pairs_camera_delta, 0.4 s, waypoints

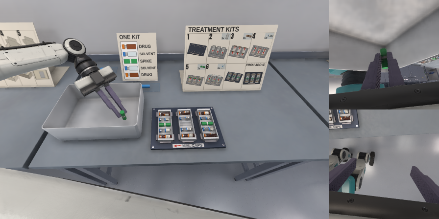R 362 34 181, 0 61 79, 98 14 -11, 128. L -168 12 493, 54 81 23, 69 -58 44, 15. Base. Head 10 52. Camera 486, 0 -61 -79

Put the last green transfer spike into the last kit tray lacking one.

R: position x=+0 y=+0 z=+0 | L: position x=+48 y=-37 z=-50 rotation rx=+12.2 ry=+7.6 rz=+23.8 grip=-6 | base forward=+0 left=+0 turn_left=+0.0
